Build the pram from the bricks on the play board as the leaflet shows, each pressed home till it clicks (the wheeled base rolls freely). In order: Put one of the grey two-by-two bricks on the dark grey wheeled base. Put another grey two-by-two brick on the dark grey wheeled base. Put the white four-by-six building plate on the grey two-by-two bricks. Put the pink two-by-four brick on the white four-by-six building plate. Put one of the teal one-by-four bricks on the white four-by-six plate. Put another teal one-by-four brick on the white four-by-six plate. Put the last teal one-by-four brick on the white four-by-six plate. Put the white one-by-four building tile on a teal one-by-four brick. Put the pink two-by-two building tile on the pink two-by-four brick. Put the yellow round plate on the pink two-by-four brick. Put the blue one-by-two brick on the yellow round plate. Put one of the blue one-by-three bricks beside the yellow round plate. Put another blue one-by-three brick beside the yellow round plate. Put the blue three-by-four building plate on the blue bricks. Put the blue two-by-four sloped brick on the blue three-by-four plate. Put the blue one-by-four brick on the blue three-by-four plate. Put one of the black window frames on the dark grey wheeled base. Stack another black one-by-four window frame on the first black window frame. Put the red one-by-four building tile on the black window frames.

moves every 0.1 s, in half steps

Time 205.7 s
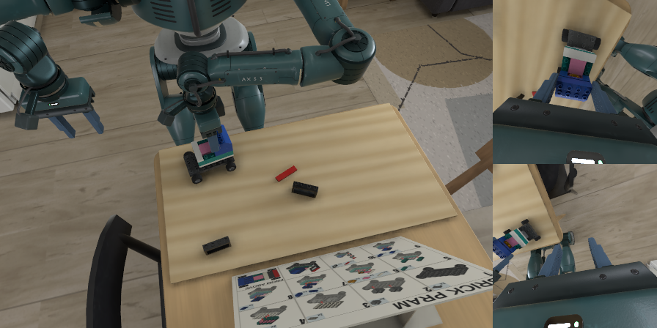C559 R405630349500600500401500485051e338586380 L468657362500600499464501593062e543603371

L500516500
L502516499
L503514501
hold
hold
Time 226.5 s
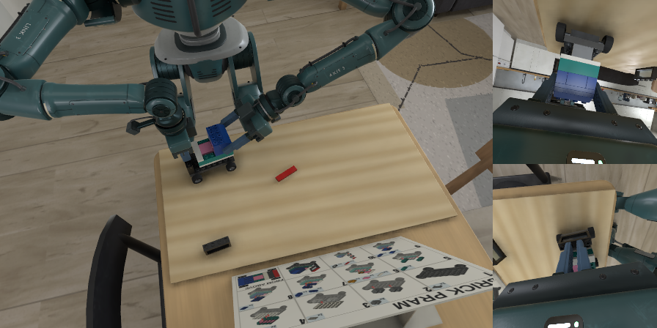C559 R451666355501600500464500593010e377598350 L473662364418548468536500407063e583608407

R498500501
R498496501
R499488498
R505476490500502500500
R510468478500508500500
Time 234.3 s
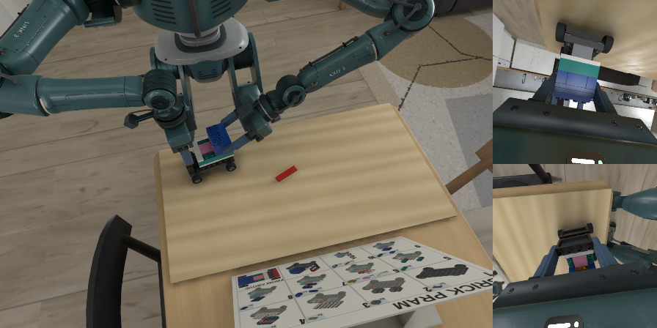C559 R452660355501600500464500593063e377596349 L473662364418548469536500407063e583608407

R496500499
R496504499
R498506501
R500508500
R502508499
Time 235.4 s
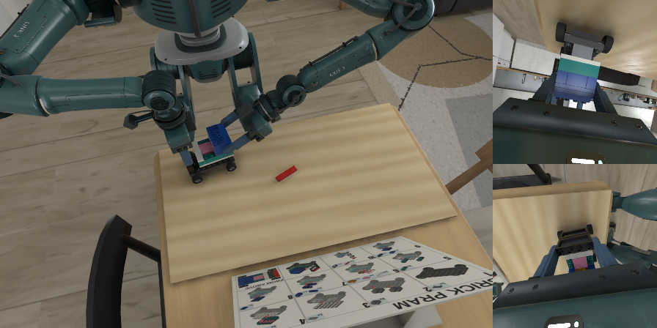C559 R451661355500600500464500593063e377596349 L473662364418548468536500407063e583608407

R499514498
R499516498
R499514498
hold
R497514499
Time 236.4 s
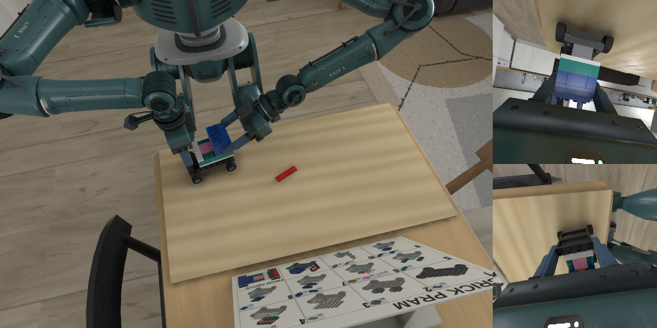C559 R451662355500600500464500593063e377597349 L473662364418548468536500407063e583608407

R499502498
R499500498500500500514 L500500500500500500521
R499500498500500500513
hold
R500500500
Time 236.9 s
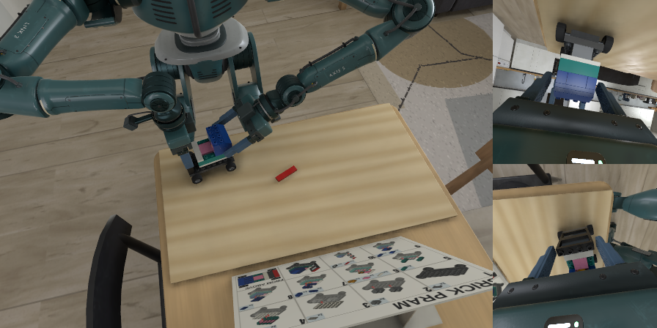C559 R451662355500600500464500593076e377597349 L473662364418548468536500407084e583608407

hold
L508496504
L519490506
L532484513
L542476518
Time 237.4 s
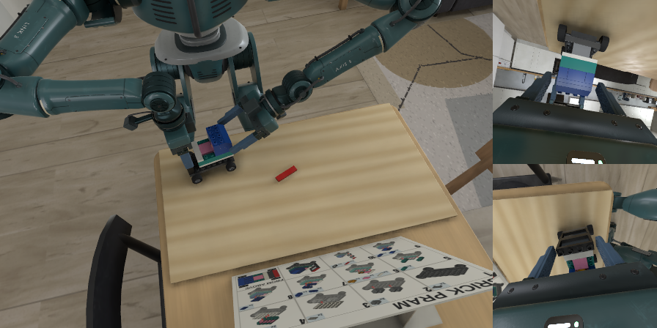C559 R451662355500600500464500593076e377597349 L477660365418548468536500407084e585603409

L549472520
R500498500 L548474518
R502482499e506480498 L543486515508490504500
R508464498500502500500e505472496 L540496512515476506500
R525444500500512500500 L544504511519468506500
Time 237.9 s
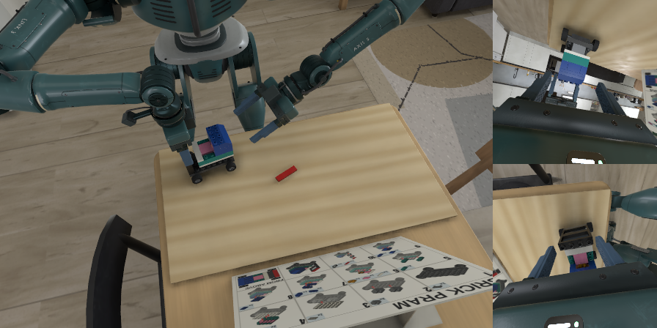C559 R452657355500600500465500594076e377593349 L490655370421548462546507412084e590592421

R546432500500526500500 L546506512521466508500e516516575
R570444496500538500500 L548506512523466507500e513502572
R589470494501544502510 L551506513525464505500
R599494493501546502500 L551506515526464502500
R603506492500546500500 L551506513524466503500
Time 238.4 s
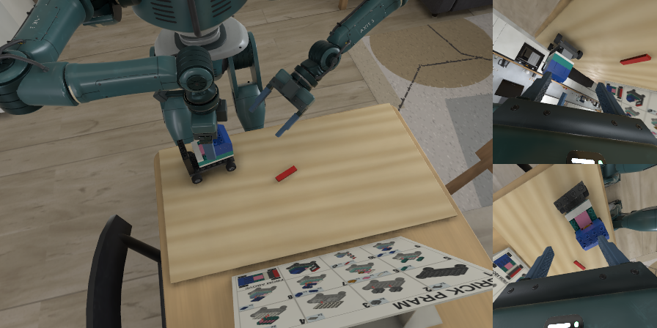C559 R471647354499600500497500600085e397588345 L502656373431553450569525432084e593594440

R603512492499548498500 L553506508526466502500
R601514494497548499500 L556506505527466500500
R599514495497548499500 L561506501527468498500
R599516493499548498500 L565506500527468498500
R592528493499546498500 L562508503528470495500e496494533
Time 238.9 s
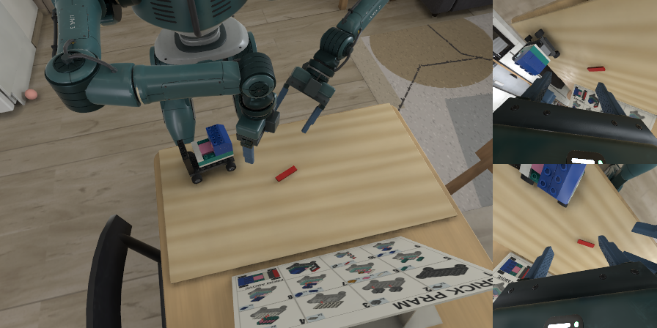C559 R500651352500600501544500590086e423591347 L519658374450568446586538467084e592593455

R589546494499546498500 L561510507529470493500e497492524
R573568493498546501500 L558512510529470493500
R559584493498548501500 L556510515529470493500
R541592495499546498500 L552506519530472490500
R523592494499542496500 L550506524530474490500
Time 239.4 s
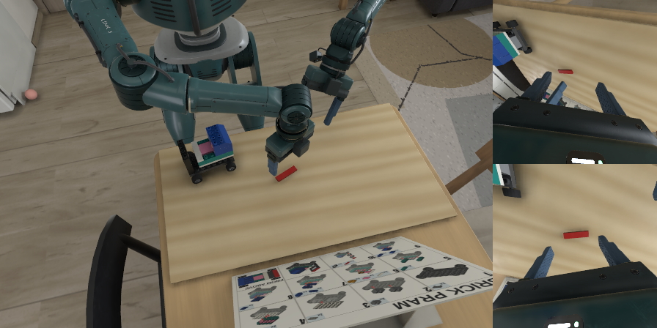C559 R516670350500600501578500563086e442601356 L534661378469585456594535502084e591592461

R509576495497528499500 L543506528530474490500
R503552497498514501500 L538508534532474488500
R500526500 L535508537534476487500
L536506539534478487500
R499502498 L541506535533478485500
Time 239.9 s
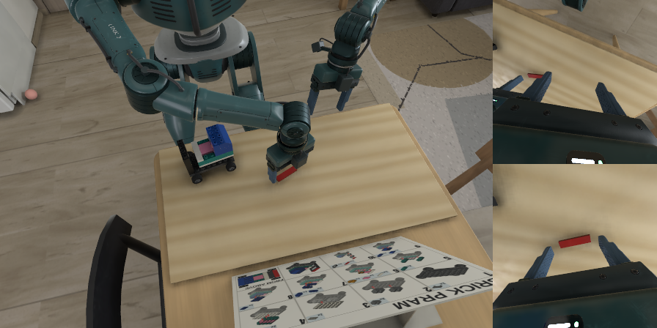C559 R517680350500600500584500555086e445607359 L543662386485596476593522529084e591592461

L543508530533480485500
L546506525533482485500
L540502520529486486500
L523498512518492490500
L508498504
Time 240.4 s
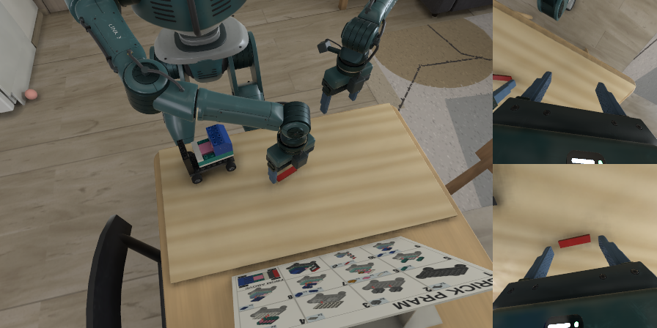C559 R517680350500600500583500555086e445607359 L554663392499600500589501545084e593591455

L500500500502500499500
hold
hold
R499506503
R497512505
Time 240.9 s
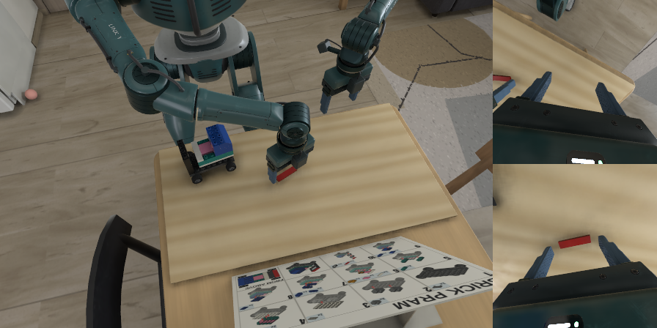C559 R517681350500600500583500555086e445607359 L553663392499600501589500545084e593591454

R497518503
R499522503
R501518502
R500510500
hold
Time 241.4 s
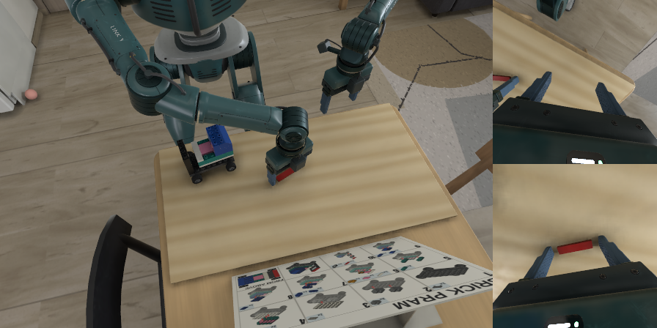C559 R517685351500600500583500555086e445610360 L553663392499600501589500545084e593591454

hold
R500500500500500500465
hold
hold
hold
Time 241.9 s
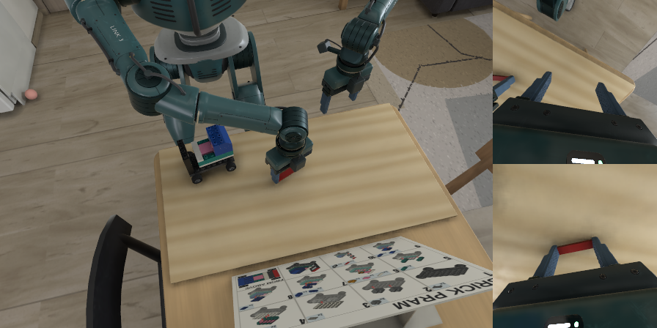C559 R517685351500600500583500555063e445610360 L553663392499600501589500545084e593591454

hold
hold
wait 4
R500480500
R497458499500498500500
R491428497500484500500
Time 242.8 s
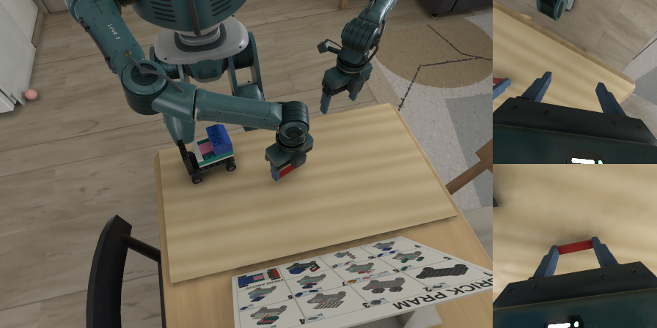C559 R517680351500600500583500556063e444607359 L553663392499600501589500545084e593591454

R483404499500466500500 L499500498
R469398502500454500500 L491500486498508501500
R453404503502450499500 L481500473497518499500
R432424503503450501500 L472498465497524497500
R413442505501448502500 L469498462495526497500
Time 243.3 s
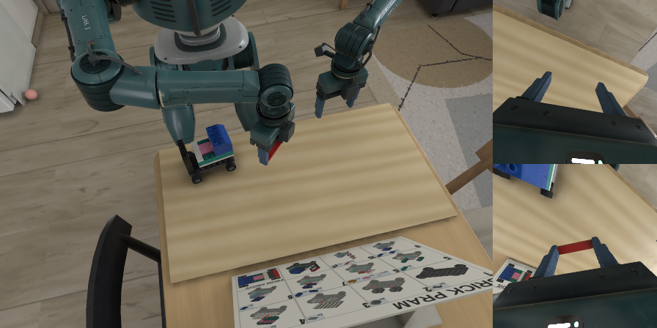C559 R504655351500600500551500586063e431594350 L549663386500600499594500533084e593591447

R397460508501446502500 L466496461493528498500
R389472507501446502500 L464496459491530499500
R386480506503448501500 L461496458489532499500
R386486506503448501500 L461496458487534498500
R385488508501446502500 L459498459483534499500
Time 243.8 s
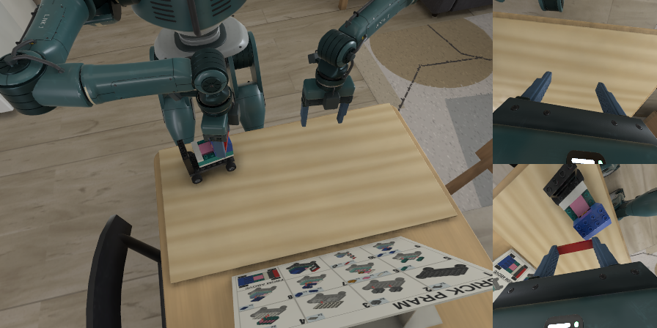C559 R475648353501600500505500600063e403588345 L539662375500599489600500504084e593591433

R387492510501446502500 L456498462481534500500
R391506508501448502500 L455496464480536502500
R401524505503452501500 L451496467480538502500
R434538505503466501500 L451494472478538505500
R465540503501482502500 L447494473475538508500
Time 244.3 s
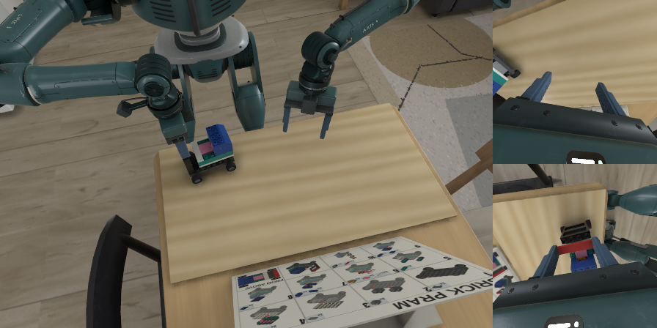C559 R451652355500600500466500594063e377590349 L526661367491595472595501470084e591592425

R490528501 L444494478474538511500
R498516501500498500500 L443494481474538511500
R502508499 L443494487475538513500
L442494491476538516500
R500502500 L446492495477536518500
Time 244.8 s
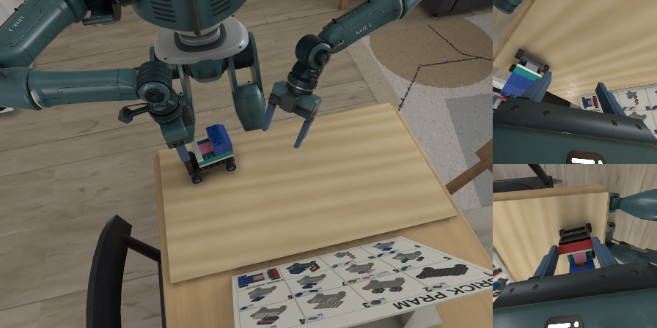C559 R451656355500600500464500593063e376592349 L511659363467585458579501439084e591595424

L447492498477534520500
L446492503478534522500
L447492505478534522500
L448492509480532523500
L450492514483530525500e499494490
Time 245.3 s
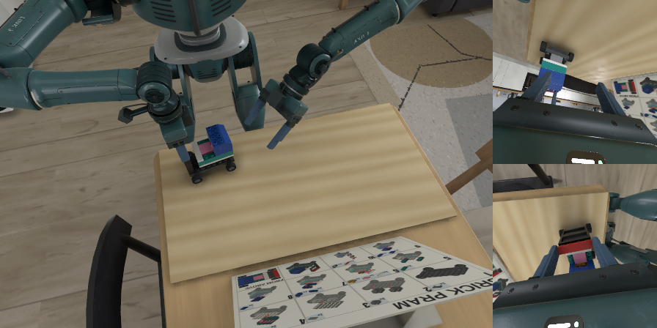C559 R451656355500600500464500593063e376592349 L496657364438566458557500418084e591597426

L451492516485530524500e496484476
L454490515487528523500e490468457
Re498500501 L461492515490524522500e487460447
L469496514492520520500
L480498511496512512500
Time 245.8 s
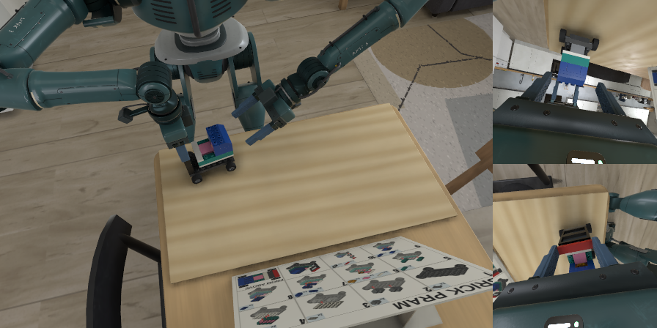C559 R451656355500600500464500593063e376593349 L486656368419548468537500407084e589590416

hold
L498500501500502500500
hold
hold
hold
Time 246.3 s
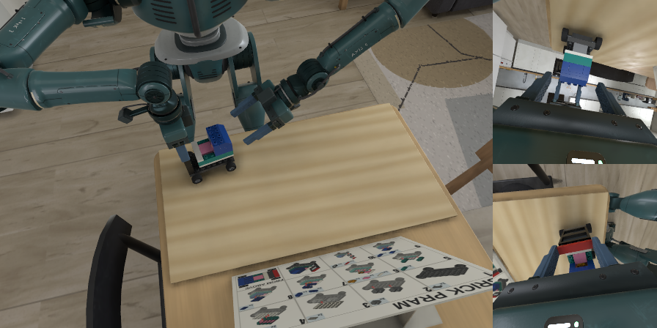C559 R451656355500600500464500593063e376593349 L485656369418548469536500407084e588589413

L492502496
L483506493
L473514488
L466520486
L461524483e486562482
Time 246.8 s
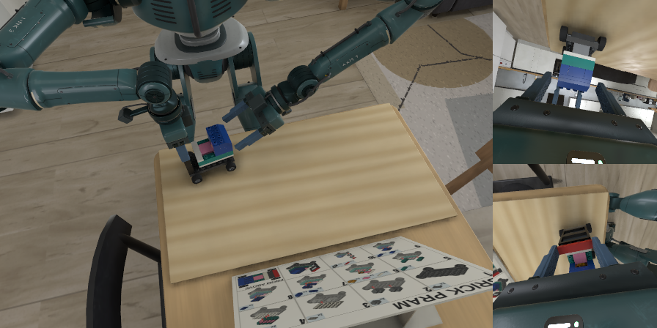C559 R451656355500600500464500593063e376593349 L479659366418548469535500406084e587598411

L461524483e479552475
L468518487e483538480
L480510492e487524487
L491504497e494514496
Le499502498
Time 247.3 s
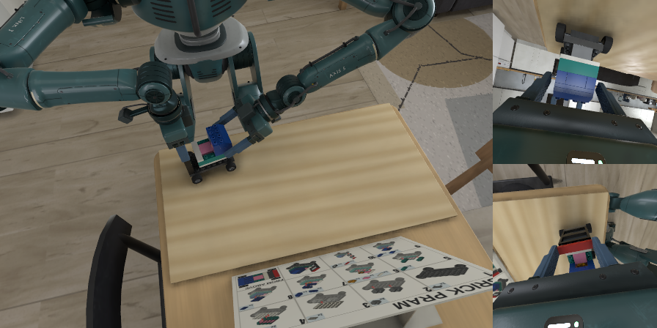C559 R451656355500600500464500593063e376592349 L473662363418548469536500407084e583607407

hold
hold
hold
L500500500500500500474
hold
hold
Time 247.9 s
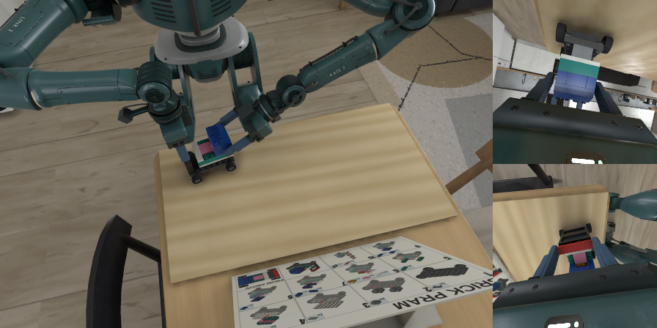C559 R451656355500600500464500593063e376592349 L473662364418548469536500407071e583607407

hold
hold
hold
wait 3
R499502498
R499504498
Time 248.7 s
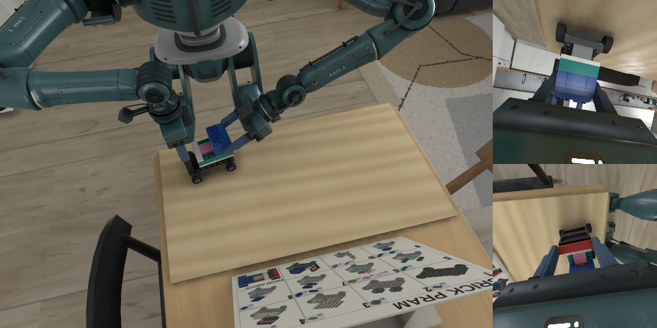C559 R451656355500600500464500593063e376592349 L473662364418548469536500407063e583607407

R500508500
R501508502
R500508500
hold
R500506500
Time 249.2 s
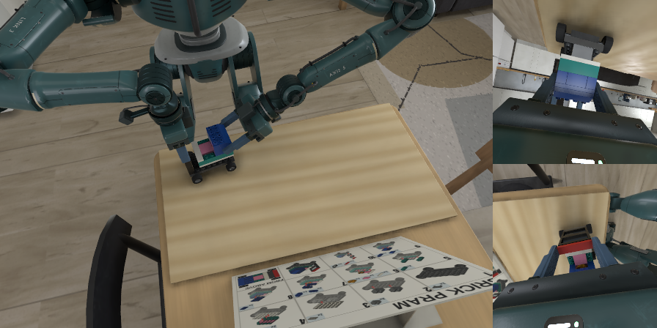C559 R451657355500600500464500593063e376593349 L473662364418548469536500407063e583607407

hold
hold
hold
R500512500
R502516499
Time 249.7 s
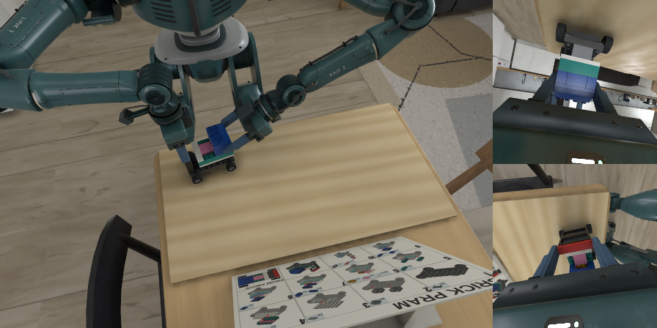C559 R451657355500600500464500593063e376593349 L473662364418548469536500407063e583607407

R502516499
R500516500
hold
hold
hold
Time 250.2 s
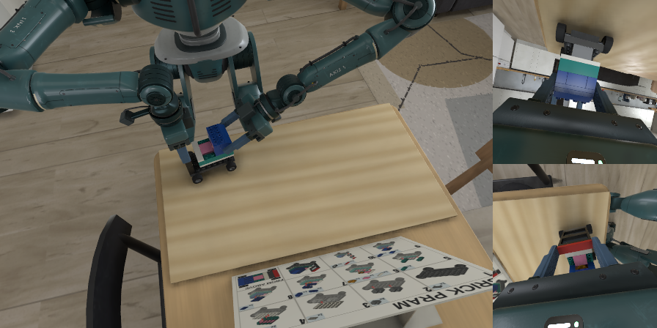C559 R451657355500600500464500593063e376593349 L473662364418548469536500407063e583607407

hold
hold
R499518498
R499520498
hold
R499522498
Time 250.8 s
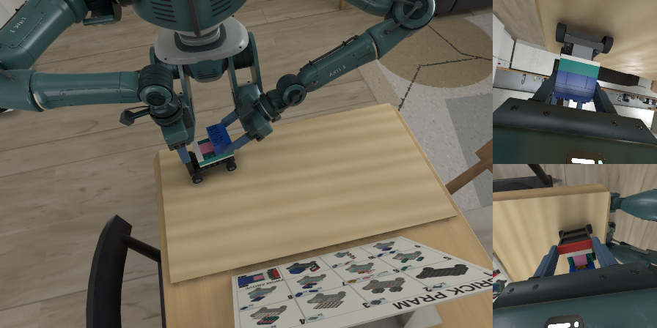C559 R451658355500600500464500593063e376593349 L473662364418548469536500407063e583607407

hold
hold
hold
R500512500
R500504500
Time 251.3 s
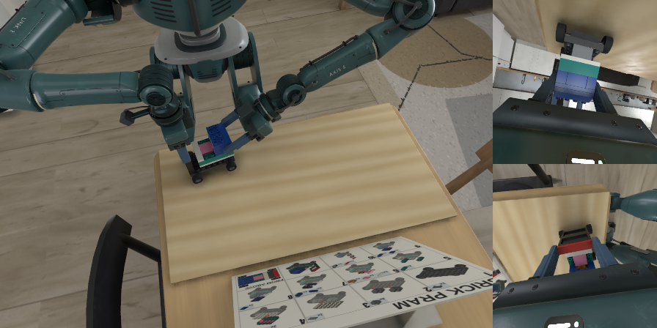C559 R451658355500600500464500593063e376593349 L473662364418548469536500407063e583607407

R500502500
R500500500500500500514 L499500498500500500521
R500500500500500500513
hold
hold
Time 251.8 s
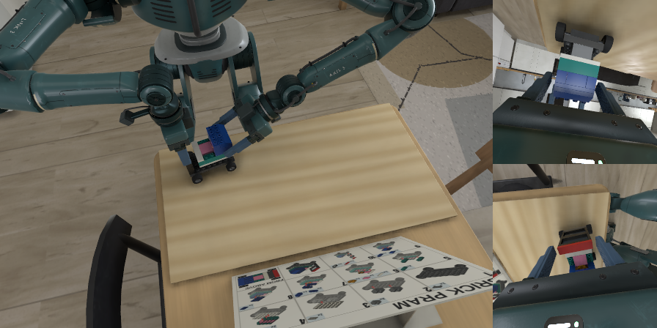C559 R451657355500600500464500593076e376593349 L473662363418548469536500407084e583607407

R500496500 L503500501
R491480499 L509496503
R479460499 L519492506
R449446500 L532482513
R423444502500500500509 L542476518
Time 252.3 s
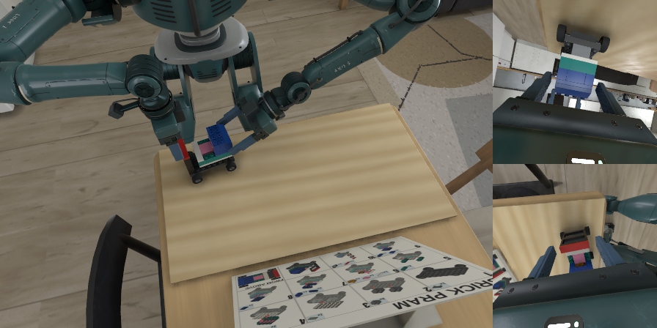C559 R447652355500600500464500593076e370590352 L476661364418548469536500407084e585602409

R406452501 L547472520
R407460499 L544474519
R441476498 L527484512
Re485498511 L509496503e502490508
Le503504501
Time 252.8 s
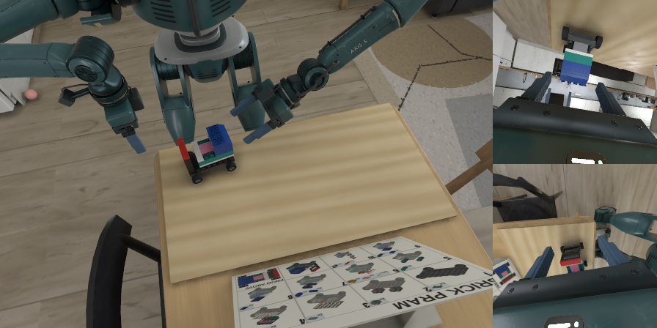C559 R428641355500600500464500593085e353586363 L486655369418548469536500407084e588590415

Re501496497
hold
hold
Re499502498 Le502510506
hold
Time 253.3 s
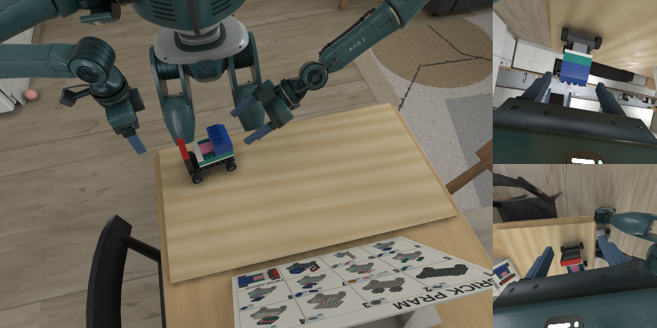C559 R428642355500600500464500593085e354586363 L486655369418548469536500407084e588591415

hold
hold
hold
Re499500498 Le502508506
hold
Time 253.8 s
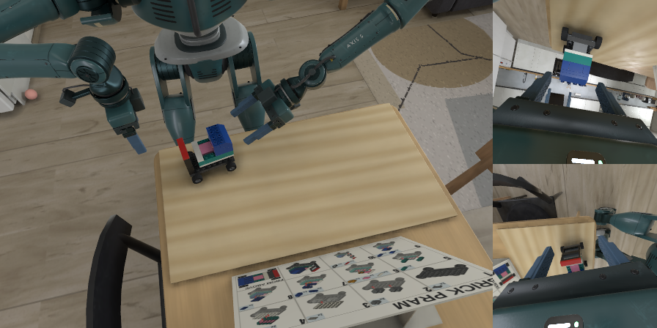C559 R428642355500600500464500593085e354586363 L486655369418548469536500407084e589591416

hold
hold
Re500498500 Le502508506
hold
hold
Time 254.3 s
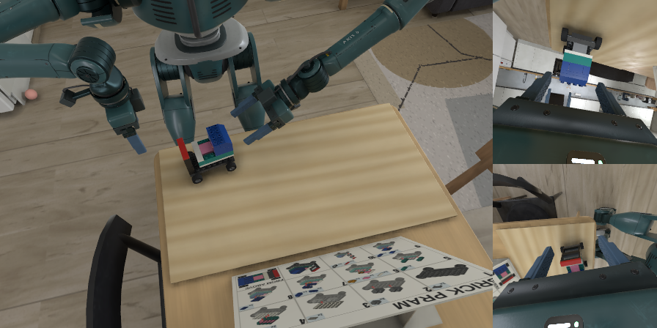C559 R428642355500600500464500593085e354586363 L486655369418548469536500407084e589593417

Re500498500 Le502508508
hold
Le504512511
hold
Le502520514
